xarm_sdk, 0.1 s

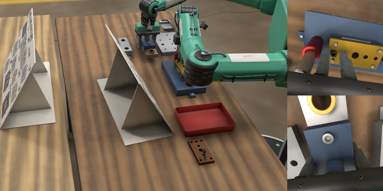R 701 -143 29, 0 0 -100, 92 39 0, 56. L 522 21 87, 0 0 -100, -39 92 0, 19. Camera 508 1461 958, 9 -79 -61, -99 -16 5
right.set_servo_cartesian([701.3, -142.6, 28.6, 179.8, -0.1, 113.2])
right.set_gripper_position(433)
left.set_servo_cartesian([521.9, 20.5, 86.7, 180.0, 0.1, -156.9])
left.set_gripper_position(147)

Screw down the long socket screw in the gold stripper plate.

right.set_servo_cartesian([700.3, -142.3, 36.4, 179.7, 0.0, 113.2])
right.set_gripper_position(354)
left.set_servo_cartesian([520.6, 20.4, 86.2, 180.4, -0.1, -129.6])
